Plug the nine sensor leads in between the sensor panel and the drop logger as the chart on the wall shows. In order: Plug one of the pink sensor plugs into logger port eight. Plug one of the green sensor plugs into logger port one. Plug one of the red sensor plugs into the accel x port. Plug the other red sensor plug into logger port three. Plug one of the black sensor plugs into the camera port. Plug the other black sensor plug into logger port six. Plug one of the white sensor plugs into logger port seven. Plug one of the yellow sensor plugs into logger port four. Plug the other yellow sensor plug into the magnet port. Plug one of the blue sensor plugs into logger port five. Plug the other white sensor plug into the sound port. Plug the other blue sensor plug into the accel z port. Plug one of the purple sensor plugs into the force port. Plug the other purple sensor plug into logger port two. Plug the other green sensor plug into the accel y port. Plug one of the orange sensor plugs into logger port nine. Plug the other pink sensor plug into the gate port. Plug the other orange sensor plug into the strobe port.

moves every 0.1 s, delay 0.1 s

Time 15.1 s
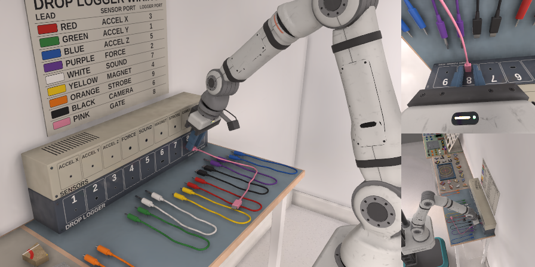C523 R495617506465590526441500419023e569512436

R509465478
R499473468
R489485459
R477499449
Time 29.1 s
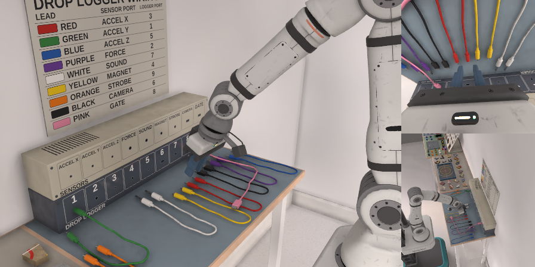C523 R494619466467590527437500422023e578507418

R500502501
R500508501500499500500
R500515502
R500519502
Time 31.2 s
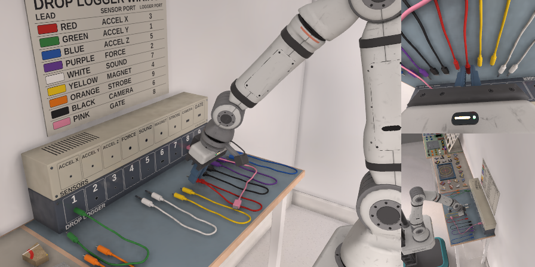C523 R496623465466590527439501421010e575508420

R495433502500491500500
R486431507500487500500
R479432513500484500500
R477433515500483500500
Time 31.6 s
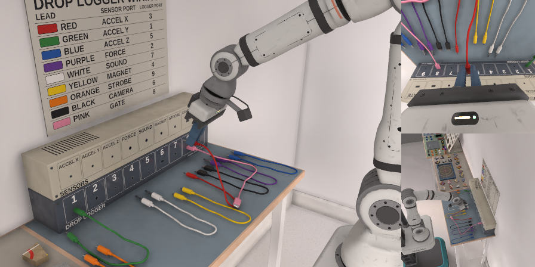C523 R492592468462590521453501412010e589506413

R477435516500483500500
R477436516500483500500
R480437515500485500500
R482437514500487500500
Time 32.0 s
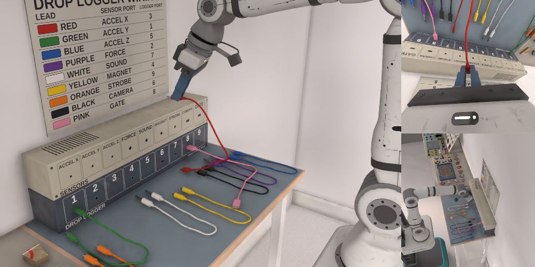C523 R483566474459590511475500403010e585506417

R483437513500490501500
R483438512500492501500
R484441510500493500500
R485446505500494500500
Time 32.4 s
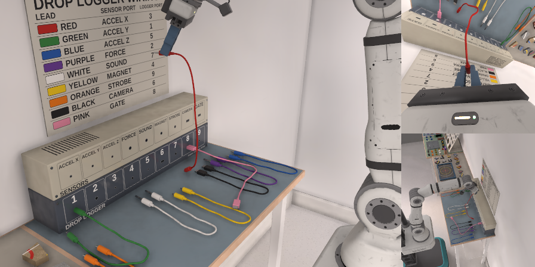C523 R477540479457590506488500401010e575508424

R488459494500494500500
R491473481500494500500
R493488467500494500500
R494497458500493501500
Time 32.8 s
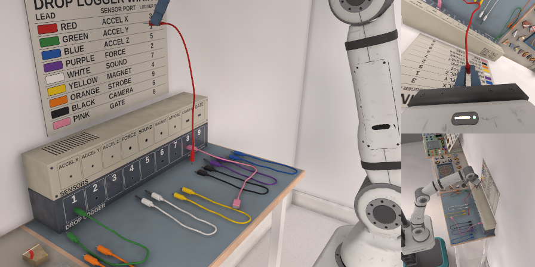C523 R473528474457590502496501400010e570510426

R496501454500492500500
R496501454500492500500
R496502454499493500500
R497501453499492500500
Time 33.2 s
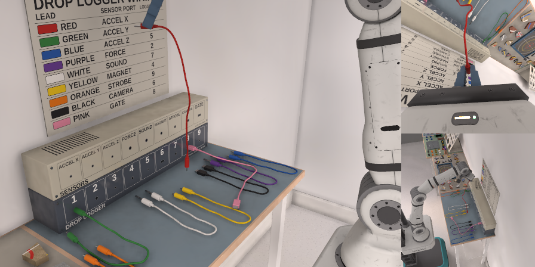C523 R471528453457590497507501400010e575508419

R497501453500492500500
R496502453500492500500
R496503453500492500500
R497502454499492500500
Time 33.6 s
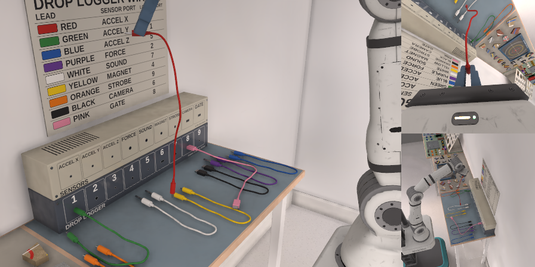C523 R469529434457590493519501402010e578507415

R497504454499493500500
R497507456499493500500
R497514465500494500500
R498521477500496500500
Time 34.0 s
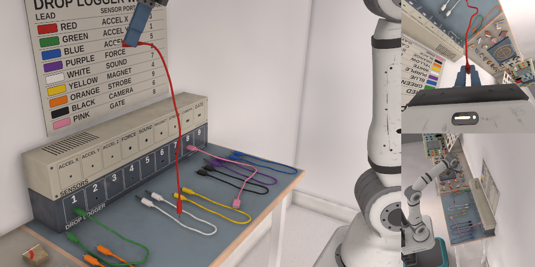C523 R467532417458590489528501404010e579507413

R499522488
R501520493500501500500
R502525491500507500500
R503534485500514500500
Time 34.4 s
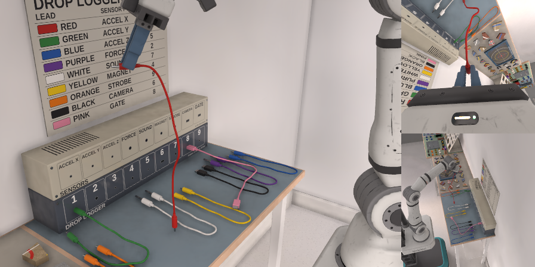C523 R467540413458590489528501404010e581506412

R504540478500524500500
R503542475500531500500
R496543482500531500500
R485546494499528500500
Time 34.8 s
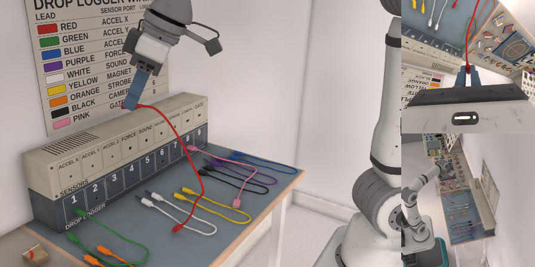C523 R468559403457590506488501401010e585506410

R473549509499525500500
R465550519500522500500
R460550526500520500500
R459550528500518501500
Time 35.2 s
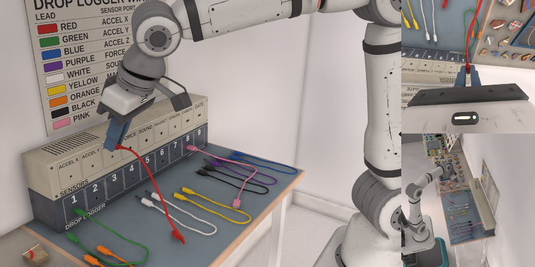C523 R454579410462590519457501410010e568509408

R462548527500515501500
R466544523500512501500
R474535518500507501500
R482525513
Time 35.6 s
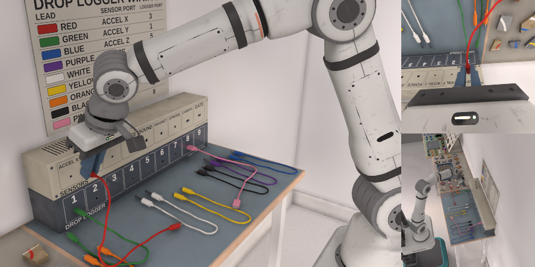C523 R441598419465590525442500419010e549516409

R492512507
R497504503500500500500
R500500500
hold
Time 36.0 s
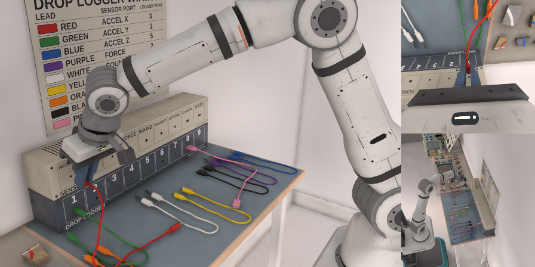C523 R438601421465590526441500419010e547517409

R500500500
R497499503
R493499506
R493500506
R495500504
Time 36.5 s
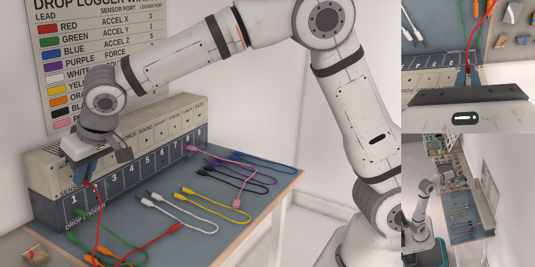C523 R437601422465590525441500419010e545518410

R497499502
R498499502
R497500502
R497499502
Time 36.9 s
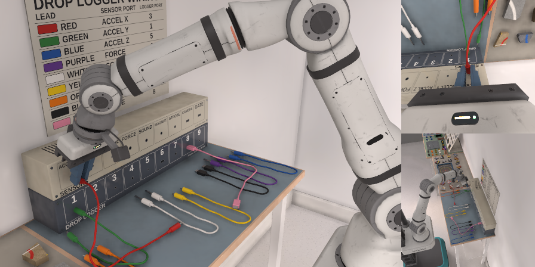C523 R436601424465590525441500419010e544518410

hold
hold
R499500501
hold
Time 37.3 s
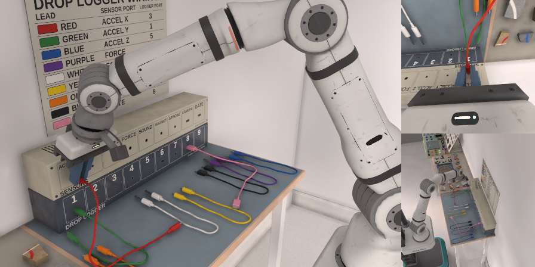C523 R435601424465590525441500419010e544519410

R498500502
R496499504
R492500506
R491500507
R490500508
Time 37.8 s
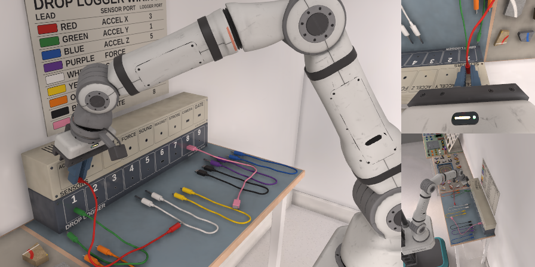C523 R434601425466591525441500419010e542520411

R491500507
R494500505
R497500503
R501500500
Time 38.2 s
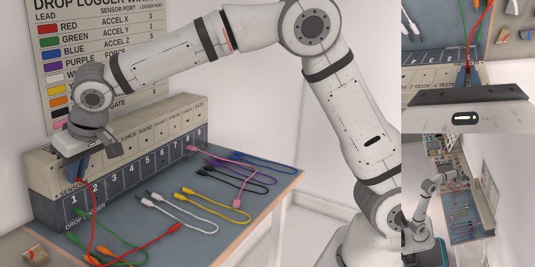C523 R433601425467591525441500419010e541520411

R502500500
hold
hold
R501500500500501500515
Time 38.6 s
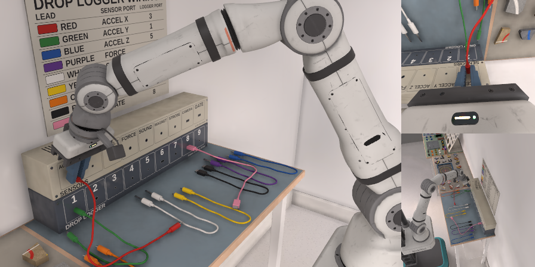C523 R433601425465590525442500419010e542519411

R500500501500501500513
hold
hold
hold
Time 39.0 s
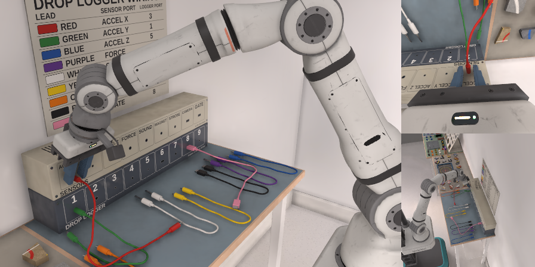C523 R433601426465590526441500419025e542520411

hold
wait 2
R506491496500503500500
R514482491500507500500
R525471484500512500500
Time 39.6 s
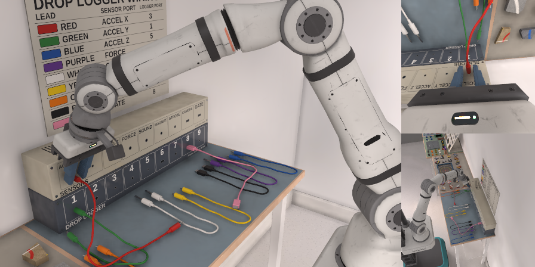C523 R434599425466590527439500421023e545518410

R532467481500516500500
R533472483500520500500
R531484489500524499500
R529503496500529499500
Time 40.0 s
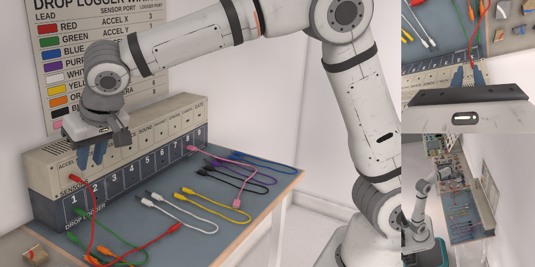C523 R447587418473590534422499438023e553514407

R528517502500533499500
R529525505500536499500
R530528505500538500500
R531529505500538500500
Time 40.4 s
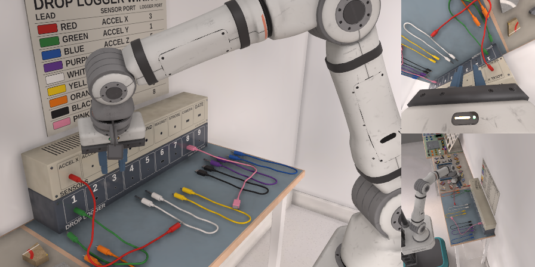C523 R458594418492590542402500481023e551515405

R531528504499538500500
R529528504499538500500
R530529504500538500500
R531530504500534500500
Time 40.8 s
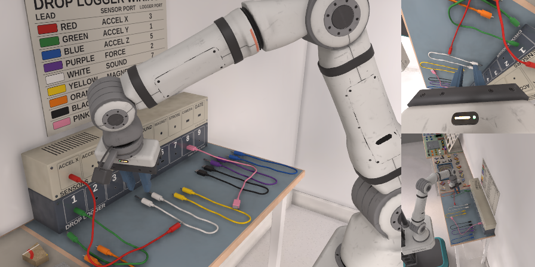C523 R471606420514590540406500534023e547517406

R532530504500529500500
R527526504499520500500
R520520502499511500500
R511510501500505500500
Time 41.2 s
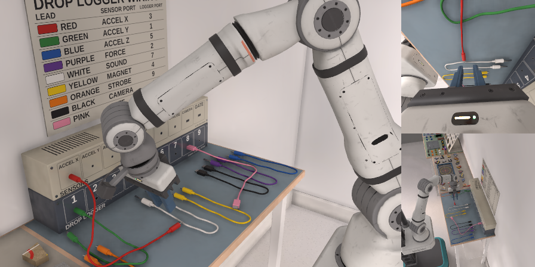C523 R483618421528591532424500565023e547517408

R504503500
hold
hold
R500507500500497500500
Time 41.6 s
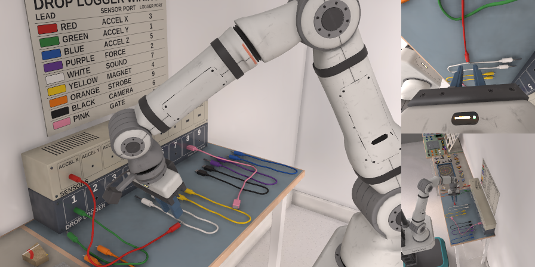C523 R484619421528591531426500567023e547517408

R501515500500495500500
R501520500500494499500
R501520500500496500500
R500517499500498500500
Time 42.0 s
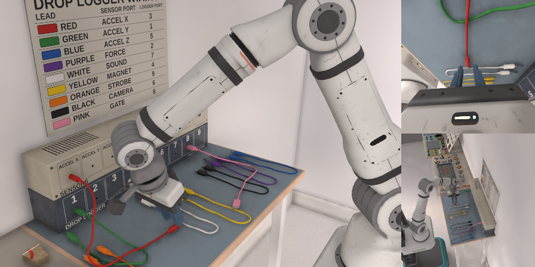C523 R485625421527590533422500563023e545518407

R500514499
R500508500
R500503500
R500501500500500500477
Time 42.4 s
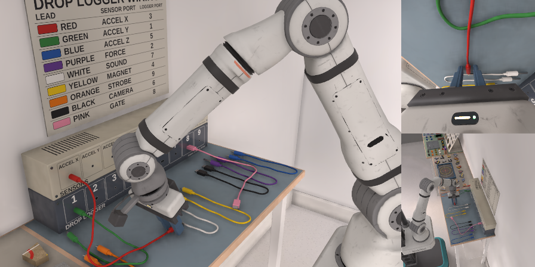C523 R485630421527590534422500562023e542520407

hold
hold
hold
hold
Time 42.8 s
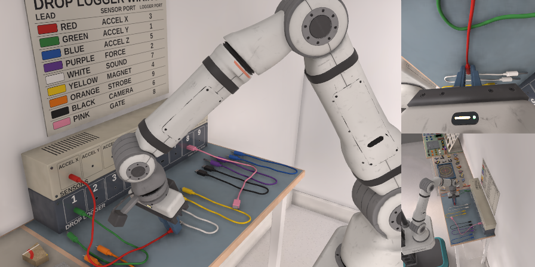C523 R485630421527590534422500562011e542520407

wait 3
R498491502500496500500
R495480505500490500500
R490471509500481501500
R486470513500474500500
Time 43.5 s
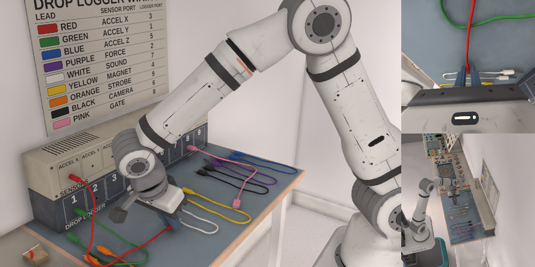C523 R484626422525590535418500557010e545518407

R483477516500468500500
R481487517500464500500
R480494517501462500500
R479495517501462500500
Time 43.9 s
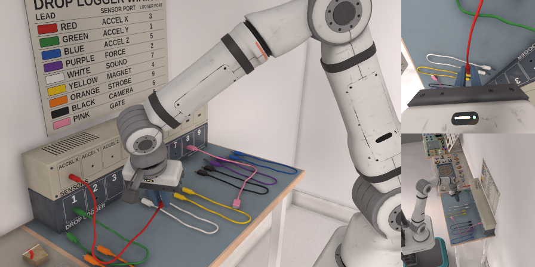C523 R476617429505591542401501511010e553514409

R480496516500462500500
R481496516500462501500
R481497515500462501500
R480498514501463500500
